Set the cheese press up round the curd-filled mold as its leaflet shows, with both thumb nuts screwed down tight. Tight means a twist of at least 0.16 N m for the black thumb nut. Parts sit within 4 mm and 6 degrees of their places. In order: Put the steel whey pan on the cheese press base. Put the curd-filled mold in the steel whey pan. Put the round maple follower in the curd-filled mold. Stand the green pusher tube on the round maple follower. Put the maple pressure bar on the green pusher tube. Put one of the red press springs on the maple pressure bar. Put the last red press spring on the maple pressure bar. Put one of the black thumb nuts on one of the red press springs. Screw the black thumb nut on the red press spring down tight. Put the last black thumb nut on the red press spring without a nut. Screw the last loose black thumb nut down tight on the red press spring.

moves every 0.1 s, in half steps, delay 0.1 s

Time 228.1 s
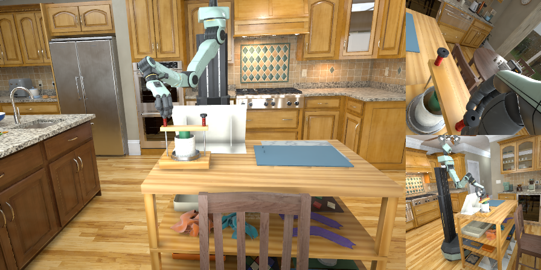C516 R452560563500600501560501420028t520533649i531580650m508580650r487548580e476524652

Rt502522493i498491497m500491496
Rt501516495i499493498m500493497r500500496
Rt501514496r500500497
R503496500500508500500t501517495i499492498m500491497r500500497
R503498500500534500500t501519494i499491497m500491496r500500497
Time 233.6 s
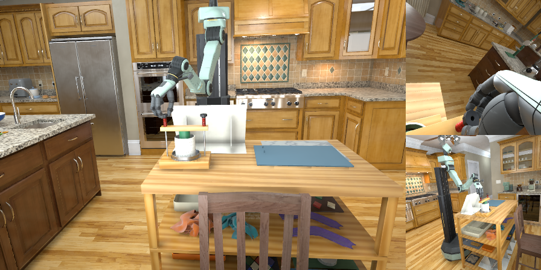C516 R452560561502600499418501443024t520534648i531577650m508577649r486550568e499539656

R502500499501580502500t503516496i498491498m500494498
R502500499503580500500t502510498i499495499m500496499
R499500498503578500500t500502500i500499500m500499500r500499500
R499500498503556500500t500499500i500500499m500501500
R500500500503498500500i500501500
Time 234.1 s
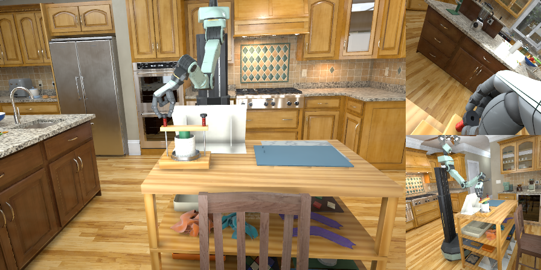C516 R451560560501600498401501514025t519533648i531578650m507578649r486552567e502527642

R500500500503448500500t501500500i500501500m500501500
R500498503500426500500t501499500i500502500m500501500
R500498503500420500500t500496500i500504500m500504500
R500500503500420500500t500494500i500506500m500507500r500498505
R498502501500420500500m501505500r500499506
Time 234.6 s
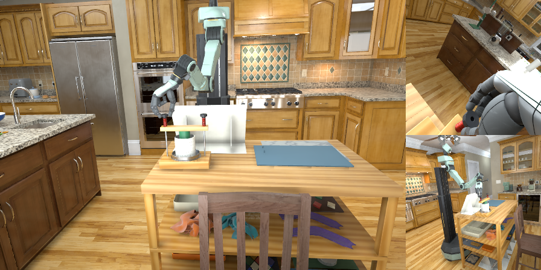C516 R451559560500600500403500474031t519531649i531580650m507581649r486551567e501535650

R498502501499422498500t500498500r500500508
R498500501499424498500r500499507
R500500500499424498500i499501500r500499506
R500500500499424498500
R498500501499424498500
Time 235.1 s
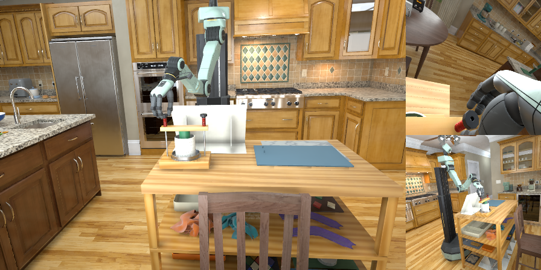C516 R452559561500600501446501416040t519526648i531585650m508586649r486549578e495540660

R498500501499422498500
R500500500500422497500t500501500i500499500m500499500
R500498500500422497500t500505500i500496500m500496500
R498498501500422497500i500495500
R498500501500422497500t500504500i500495500m500496500
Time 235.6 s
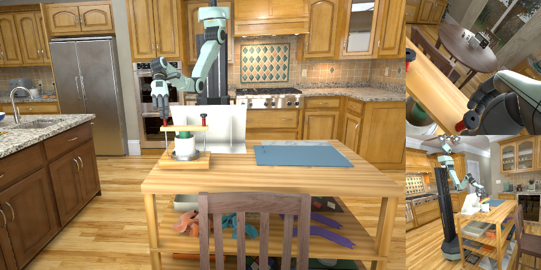C516 R453559562499600501517501401038t519528649i530584650m508584649r486549579e484535658

R500500500500426497500t500504500i500495500m500496500
R499498498500434497500i500496500m500496500
R500498500499456498500t500502500i500499500m500499500
Rt501515496i499492498m499494498r500500498
Rt502527491i498486496m499489496r500500496
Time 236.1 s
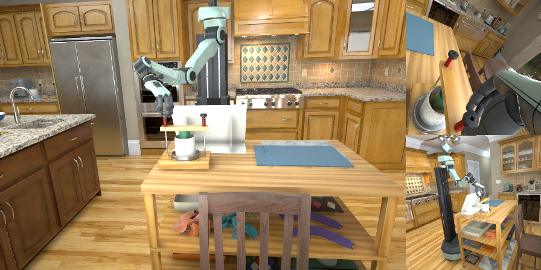C516 R452560562500600500571500429028t520532649i531580650m508579650r486549579e473520649

R501498502t503528490i498485495m499489495
Rt503525492m500489496r500500497
R502498499502522499500t503523493i499486496r500500497
R501498502500550500500t502522494i499487497m500490497r500500497
R501498502500566500500t502520494i498489497m500492497r500501497
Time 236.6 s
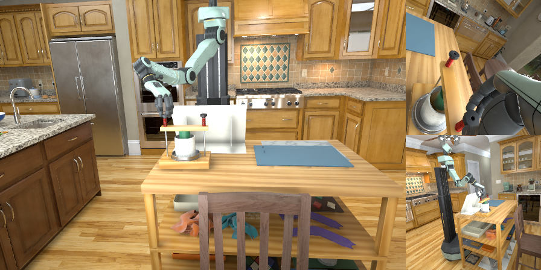C516 R452560562501600501567500425024t519535648i531578650m508577649r486549574e474521650

R501498502500574500500t502518495i498490497m500492497r500501497
R503500500501578502500t502514497i498492498m500494498r500501497
R503500500501578502500t502512497i499493498m500495498r500501497
R501500502500578500500t502511497r500501497
R501500502498578501500t503511497r500501498
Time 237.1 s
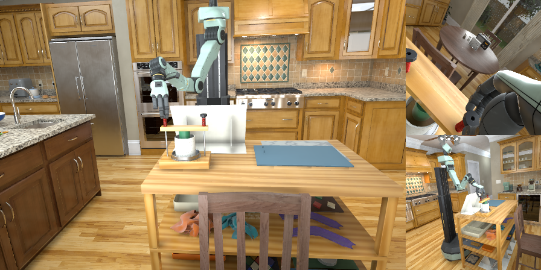C516 R452560562501600501503501400025t518534648i531578650m508578649r486550569e485537659

R500500500501576502500m500495498
R502500499501576502500i498493498
R502500499501576502500t502513497i498492498
R502500499501576502500t502514497
R500500500501576502500t503515496m500494498
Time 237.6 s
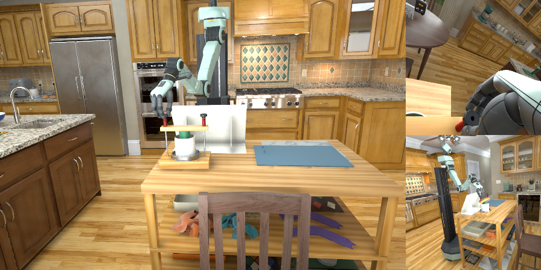C516 R452560561502600499436500423025t519534648i531578650m508578649r486551567e496541660

R500498500501578502500
R502498499504580502500t502514496
R502498499503582500500
R502498499503580500500t501507499i499496499m500497500
R500498500503576500500t501500500i500499500m500499500
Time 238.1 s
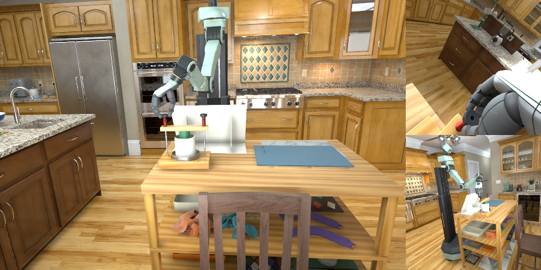C516 R451560560501600498401501488025t520534648i531578650m508578649r486551567e502533648

R500498500503544500500t500499500i500501500m500501500
R500498500503486500500
R498500501501442502500t501500500i500501500m500501500
R500500503500424500500t501499500i500502500m500501500
R502500503500420500500t500495500i500505500m500505500r500500501
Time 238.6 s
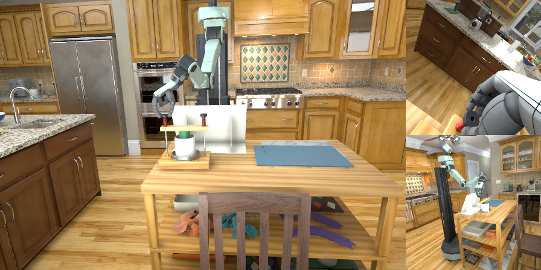C516 R451560560500600499400500501029t520532649i531580650m508580650r486551567e502530645

R501500502500420500500t499494500i500506500m500507500r500498506
R498502501500422500500m500505500r500499506
R500502500499422498500t500498500m500502500r500499506
R500502500499422498500r500499506
R498500501499424498500t500501500r500499505
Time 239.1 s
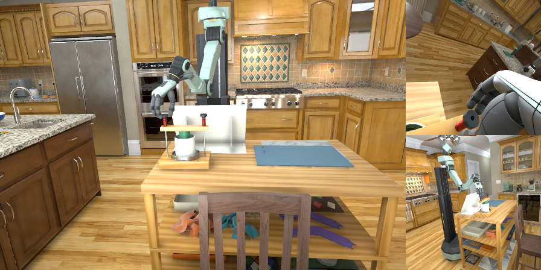C516 R452560561500600500426500433041t520526649i531586650m508586650r486550574e498540658

R498500501499424498500r500499504
R499502498499424498500
R499502498500426497500
R497500500500426497500t500502500i500497500m500498500
R497500500500424497500t500505500i500493500m500495500
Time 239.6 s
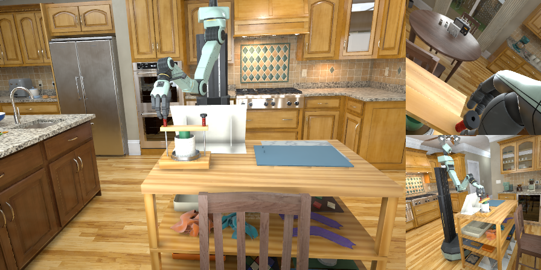C516 R453560561500600501489501401040t520527649i531586650m508586650r486548579e488538660

R498500501500422497500
R498498501500422497500t500505500i500494500m500495500
R500498500500426497500t500504500m500495500
R500500500500440497500t500504499i499496499m500498499
R500500500500488497500t501516495i498490497m500494497r500500497
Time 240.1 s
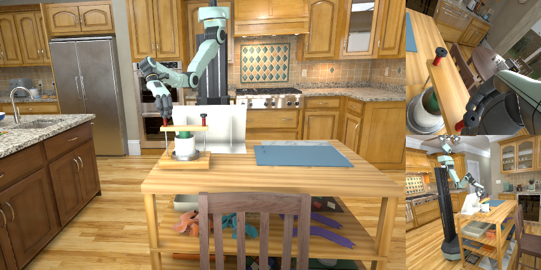C516 R452560562499600501558501419028t520532649i531579651m508579650r486548579e476525652

R500498503500540500500t502524492i498486495m499491496r500500496
R502498503500566500500t501522493i498487496m499492497
R501498502500574500500i498486496m500491497r500500497
R501498502500578500500m500491497r500500497
R501498502500578500500t503520494r500501497
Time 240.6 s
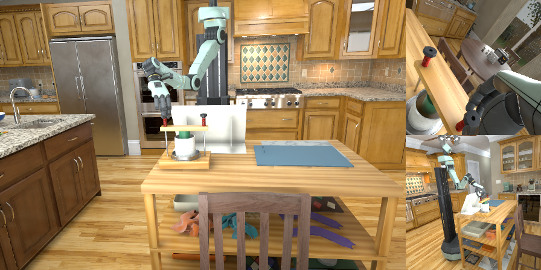C516 R452560562501600501530501405024t519535648i531578650m508578649r486548575e481532657

R501498502500576500500r500501497
R501498502501574502500t503519495m500492498r500501497
R500498500501574502500t503518495i498488497r500501497
R502498499501574502500t503517495r500501497
R502500499501576502500t502517496i498489497m500494498
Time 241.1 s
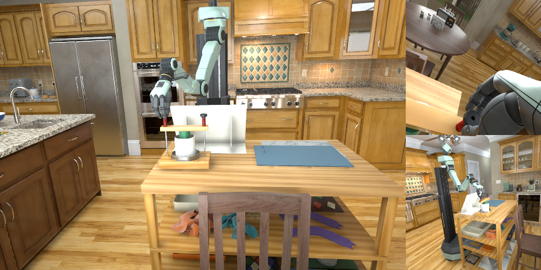C516 R452560561502600500459501409024t519534648i531578650m508578649r486550570e493541661

R502500499501576502500t502515496m500495498r500501498
R500500500501576502500t502514496i498490497r500501499
R500500500503578500500t502512497i498491498m500496499
R500498500503580500500t501511497i498492498m500497499
R500498500503580500500
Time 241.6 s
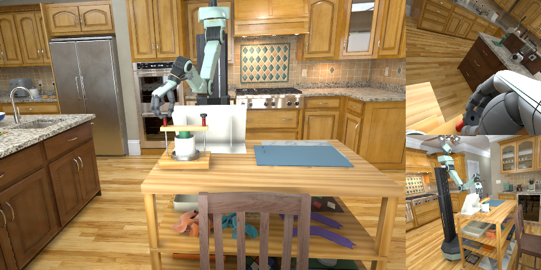C516 R451560560501600498408501460025t520534648i531578650m508577649r486551567e500538654

R500500500503578500500t501505499i499496499m500499499
R500500500503576500500t501500500i501500500m500499500
R502498499501540502500i500501500m500501500
R502500499501480502500t501500500i500501500m500501500
R500500500502438499500t501500500i500501500m500501500
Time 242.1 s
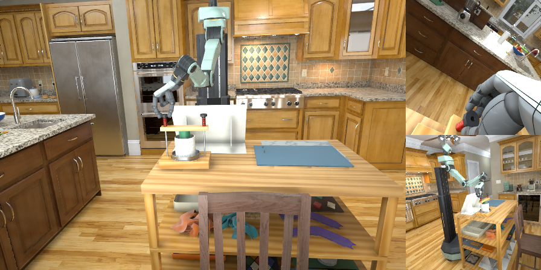C516 R451560560500600499403500523028t520532649i532579651m508578649r486551567e502525640

R500498503500422500500t500498500i500502500m500501500
R498498501498418501500t499494500i500506500m500505500r500499501
R498500501500420500500t499493500i500506500m500507500r500498506
R498500501499422498500t499496500m500505500
R500500503499422498500t500499500i499501499r500499507
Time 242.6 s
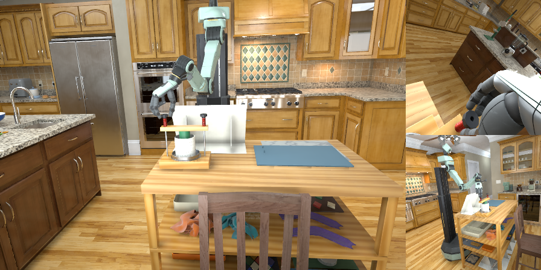C516 R451560561500600501410500456038t520527649i531584651m508584649r486550569e500537654

R500500503499422498500t500501500r500499506
R500500500499424498500r500499505
R500500500499424498500
R500500500499424498500r500500502
R500500500498426497500
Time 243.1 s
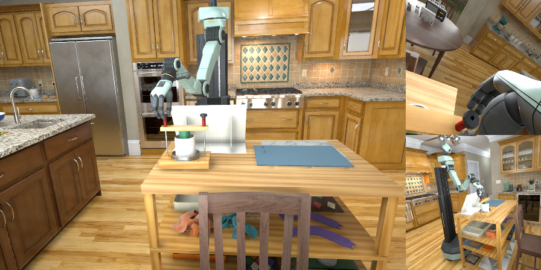C516 R452560561500600501463501407040t520526649i530585650m508586649r486548579e492540661

R499500498499426496500t500502500i500499500m500499500
R497498500500424497500t500505500i500496500m500496500
R497498500499422498500
R500498500499422498500t500504500i500496500m500496500
R500498500500426497500t500504500i500496500m500496500
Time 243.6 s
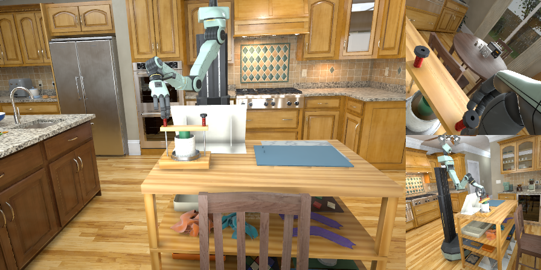C516 R452560562499600501534501406033t520530649i530582650m508583649r486548580e480532656

R500498500500436497500t500504500i500496500m500496500
R500498500500464497500t499500500i500501500m500501500
R501498502t501513496i499494498m500495498r500500498
R501498502500498500500t502526491i499487496m500490495r500500496
Rt503530490i498484496m500487495
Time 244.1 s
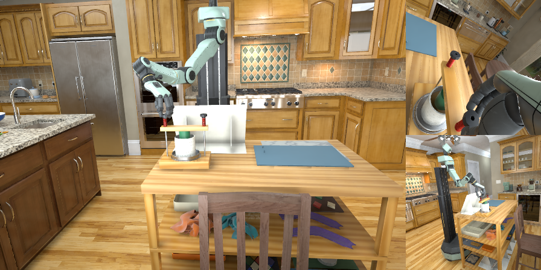C516 R452560563501600501571500430027t520534648i530581650m508579649r486548579e473519649

Rt503527490r500500496
R503498500500508500500t503528490m499487495r500500497
R503498500500532500500t503526491m499488496r500500497
R503498500500556500500t502523492i498487496m500490496r500501497
R503498500500568500500t502521494i499489497m500491497r500501497
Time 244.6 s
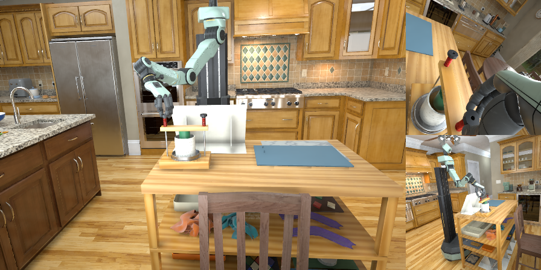C516 R452560563501600501564500423024t520536648i531579650m507578649r486549573e475523651

R502498499500574500500t502519494i499490497m500492497r500501497
R502498499500578503500t502518495r500501497
R502498499500578503500t502517495i498491498m500493498
R502498499500576500500t502516496i498492498r500501498
R502498499500576500500m500494498r500502499
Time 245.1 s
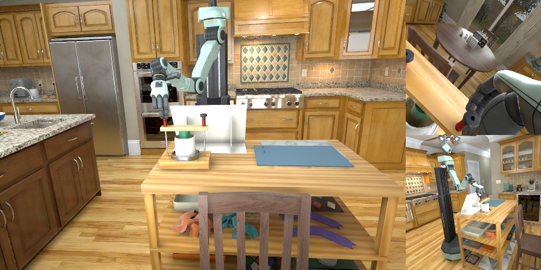C516 R452560562501600500499501400024t519535648i531579650m508578649r486550569e486537660

R502500499500576503500t503515496
R502500499501574502500i499493498
R502500499501574502500t503514496m500495498
R502500499501576502500
R502500499501578502500
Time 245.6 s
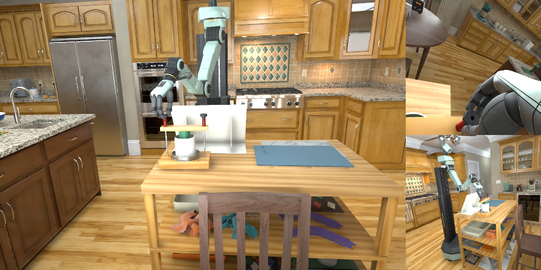C516 R452560561502600499434501425025t520535648i531579650m508578649r486552568e497541659

R500500497501580502500t502515496i499492498m500494498
R500500497503580500500t502516496i499491498
R500500497503580500500t502515496i499492498
R499500498503578500500t501507498i499497499m500497499
R499500498503576500500t501500500i500501500m499500500
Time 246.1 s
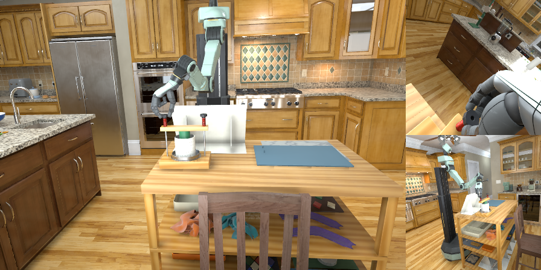C516 R451560560501600498400501491025t520535648i531579650m508578649r486552568e502532648

R500500500503536500500t501500500m500501500
R500500500503474500500t501500500i500501500m500501500
R500500503501436502500t501499500i500501500m501501500
R500498503500422500500t500498500i500502500m500502500
R500500503500420500500t499494500i500505500m500506500r500499502
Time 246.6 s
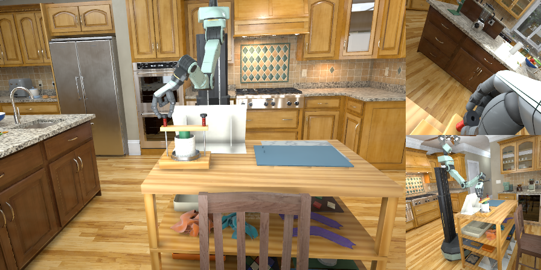C516 R451560560500600499400500499028t520533649i531580650m508580649r486552568e502530646

R500502500500420500500t499493500m500506500r500498506
R498502501500422500500t499496500m500503500r500499506
R498500501499422498500r500499507
R498500501499424498500r500499506
R498500501499426498500r500498505
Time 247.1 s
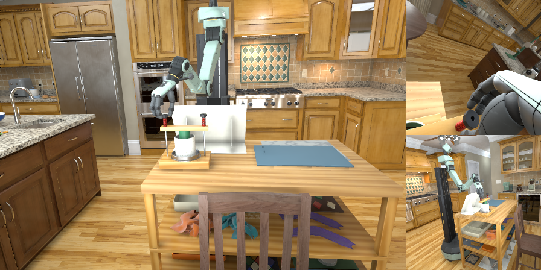C516 R452560561500600501429501430040t519526649i531585650m508586649r486550574e498540658

R500502500499426498500
R500502500499424498500
R498502501500424497500
R497502500500424497500t500502500i500498500m500499500
R497500500500424497500t500505500i500495500m500496500
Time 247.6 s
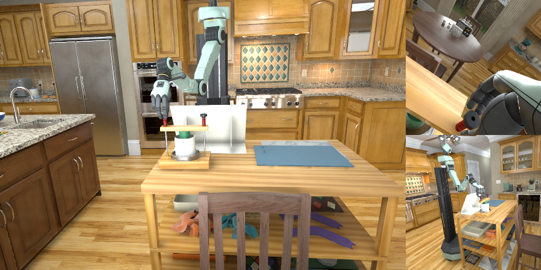C516 R453560562499600501492500400040t519526649i531585650m508585649r486548579e488538660

R498500501500424497500
R498500501500424497500t500504500i500495500m500496500
R500500500500426497500t500504500i500496500m500496500
R500498500502448499500t500504500m500496500
R501498502502502499500t500501499i499498499m501500500
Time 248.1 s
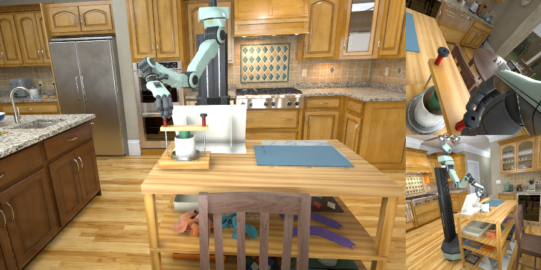C516 R452560562500600500560500420029t520532649i531580650m508580649r486548579e476525652

R501498502502550499500t501514496i498491498m500495498r500500498
R501498504500570500500t503526492i498486496m500490496r500500496
R502498503500576500500t504528491i498485495m499488495
R501498502500578500500i498484495m499487495r500500497
R503498500500578500500t504524492r500500497
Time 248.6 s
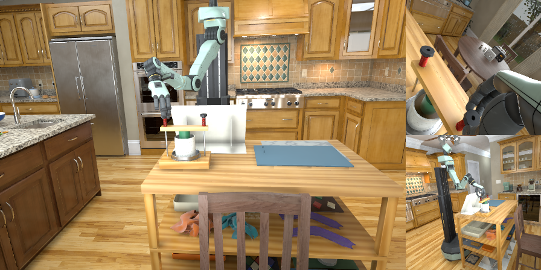C516 R452560562500600501526501403024t518535648i531579650m508579649r486549576e482533657

R503498500498576501500t504522493i497486496m500489496r500500497
R502498499498574501500t503520494i497487496m500491497r500501497
R502498499501576502500t503519495i498488497r500501497
R500498500501576502500t503518495m500492497r500501497
R500498500501576502500t502517495i498488497m500493497r500501497
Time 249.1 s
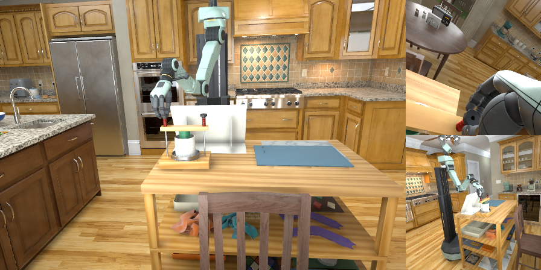C516 R452560561501600500455500411024t519535648i531579650m508578649r486549571e493541661

R502498499501576502500t502515496i498489497m500493498
R500498497501578502500t502514496i498490497m500494498r500501498
R499498498501578502500r500502499
R499498498503580500500t502514496i498491497m500495498
R499498498503582500500t502511497i499493498m500496498
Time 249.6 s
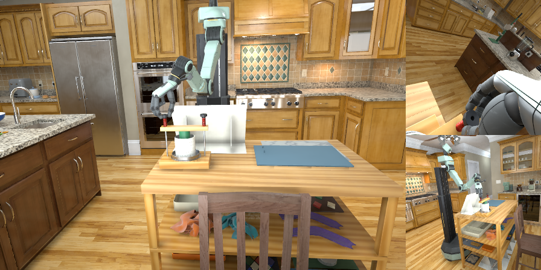C516 R451560561501600499407501464025t519534648i531578650m508578649r486551568e501537653

R502498499501578502500t501504499i500498499m500499499r500499500
R502498499501570502500t500501500i500501500m500501500
R500496500503522500500t501500500
R500496500503464500500t501499500i500501500m500501500
R500498503502432499500i500501500
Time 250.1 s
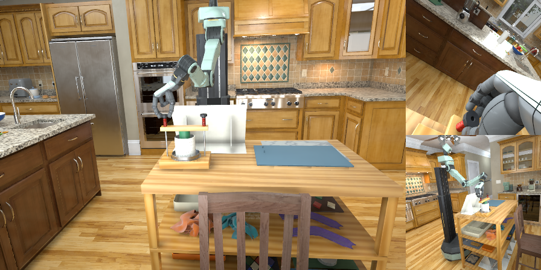C516 R451560560500600499402500521028t518532648i531579650m508579649r486551568e502525641

R501500504500422500500t500498500i500503500m500503500
R500502503500420500500t500495500i500506500m500506500r500499503
R498502501500420500500t500495500r500499506
R499502498499422498500r500499506
R500502500499422498500i499501500r500499507
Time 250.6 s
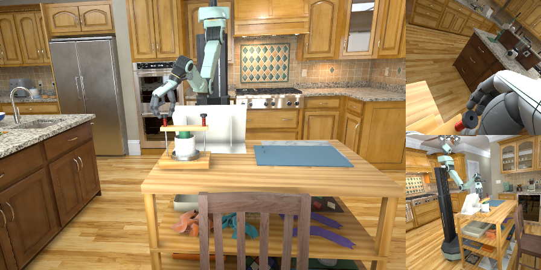C516 R452560561500600500412500452038t519528648i531585650m508585649r486550571e500538655

R500500503499424498500r500499506
R500500503499424498500
R500502500499424498500r500499502
R499502498499424498500
R499500498500426497500r500500501
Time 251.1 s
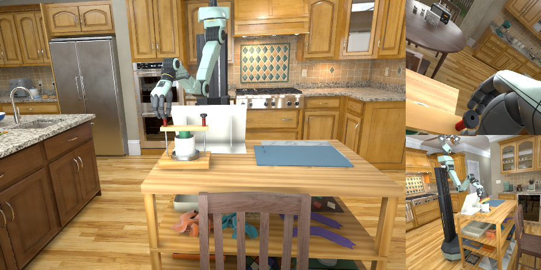C516 R452560561499600500467500405040t519526648i530586650m508586649r486549579e492540661

R499500498500426497500t500503500i500497500m500498500
R500500500500424497500t500506500i500494500m500495500
R500500500500422497500t500509500i500491500m500491500
R500498500500424497500t500510500i500495500m500490500
R500498500500430497500t500499500i500495500m500496500
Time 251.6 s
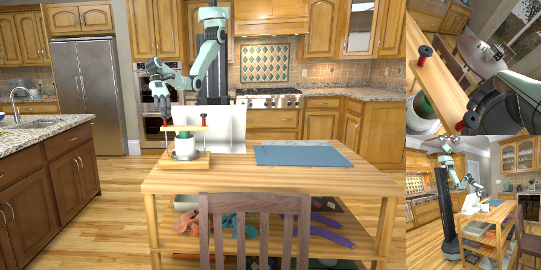C516 R452560562499600500538501408030t520532648i530580650m508581649r486549580e480531656

R498500501500444497500t500509498i500495499m500497499r500500499
R501500502500470497500t501523492i499489496m500491495r500500496
Rt503536486i498483494m499485493
Rt503536486m499485493r500500496
Ri497482494m499483493r500500497
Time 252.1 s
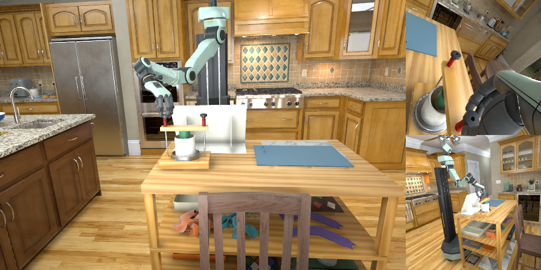C516 R452560563500600500572500430024t520535648i531577650m508578649r486549577e473520649

Rm500483493r500500497
Rr500501497
Rr500501497
R503496500
Rt504533488i497483495m500485494r500501497
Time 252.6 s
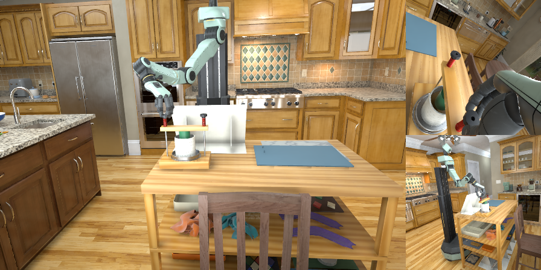C516 R452560563500600500571500430023t520535648i531577650m507578649r486550572e473520649

hold
hold
R503498500501524502500t503531489i497485495r500501498
R503496500501550502500t503530490m500486495
R503496500500566500500t504529490i497486495m500487495r500501499
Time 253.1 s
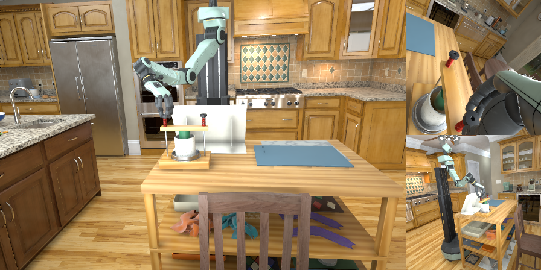C516 R452560563500600501566501425023t519535648i531577650m508578649r486551568e474522650

R503498500500574500500t505528490i498486495
R503498500498578501500t505527491i498487496
R503498500498580501500
R503498500500576500500
R503498500500562500500
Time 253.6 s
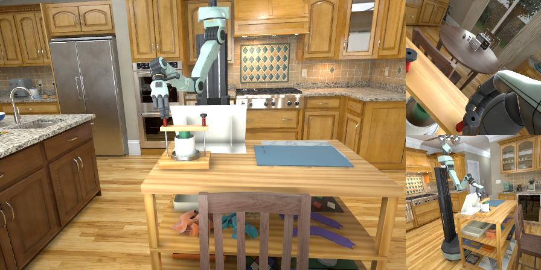C516 R453560562501600500503500400024t518535648i531576650m508578650r486552567e486537660

R503498500500552503500
R503496500501548502500
R503496500501546502500t506527491
R503498500501548502500
R501498502501548502500
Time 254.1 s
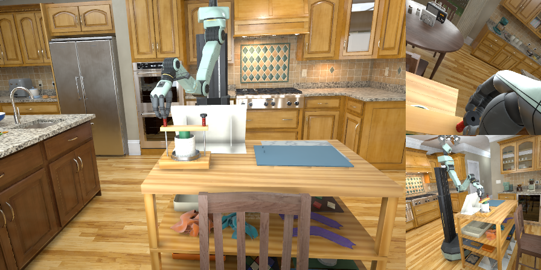C516 R453560561501600500453500412023t517535648i531576650m508578650r486552567e494541661

R500498500500548500500t509527491
R500498500500544500500
R501498502501532502500t512527491
R500498503501522502500
R500500500500494500500
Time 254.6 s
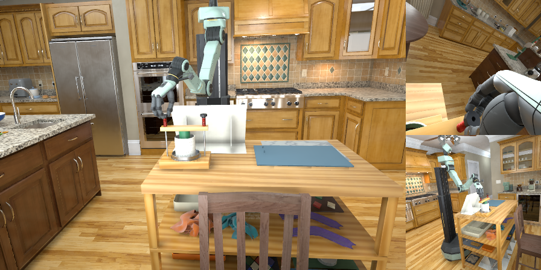C516 R452560560501600499423500436023t515535648i531576650m509579650r486552567e499540658

hold
R501498502t512527491
hold
hold
R503498500500508500500
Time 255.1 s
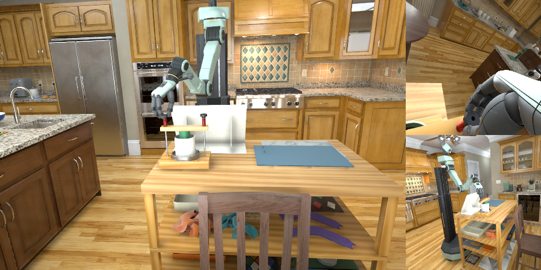C516 R452560560501600499425500434023t517535648i531576650m509579650r486552567e498540658

R500498500500516500500t512527491i497487495
R500498500500518500500
R500498500500516500500
R500500500500496500500
Rt513528490m498485494
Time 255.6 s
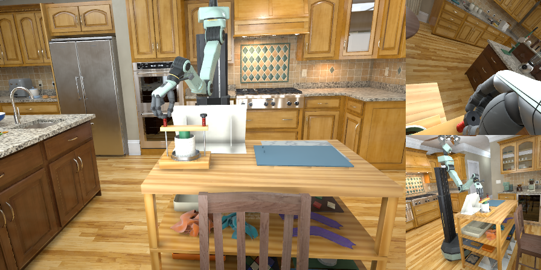C516 R452560560501600499418500442023t517535648i531576649m509579650r486552567e499540657

hold
hold
hold
R500498500t509520494i498491497m500490496
R500496500t503506499i499497499m500497499
